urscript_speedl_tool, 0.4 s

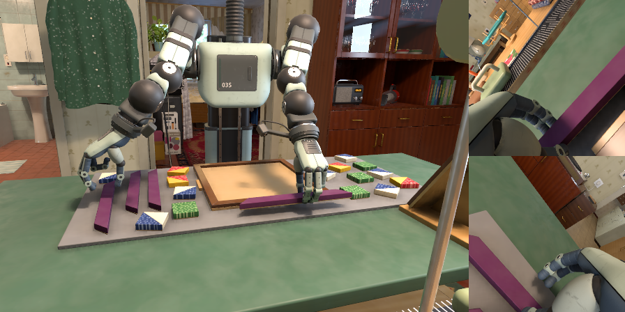R -269 235 597, 0 100 0, -95 1 -30, 36, tips 13 15 104, 20 64 105, 5 64 105, -9 34 56. L 152 256 596, -1 100 1, -22 -1 97, 20, tips 13 -23 104, 20 -56 105, 5 -56 105, -8 -34 52. Base. Camera 297, 0 28 96, 100 -1 0

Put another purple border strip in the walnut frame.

speedl(in_tool([0.000, 0.000, 0.000, 0.00, 0.00, 0.00]), a=5) # right
rq_move(142) # right
set_thumb([0.000, 0.000, 0.000]) # right
set_index([0.000, 0.000, 0.000]) # right
set_middle([0.000, 0.000, 0.000]) # right
set_ring([0.000, 0.000, 0.000]) # right
speedl(in_tool([0.092, 0.094, -0.027, 0.01, 0.00, 0.86]), a=5) # left
rq_move(237) # left
set_thumb([0.000, 0.000, 0.000]) # left
set_index([0.000, 0.000, 0.000]) # left
set_middle([0.000, 0.000, 0.000]) # left
set_ring([0.000, 0.000, -0.008]) # left
set_base([0.000, 0.000, 0.000])
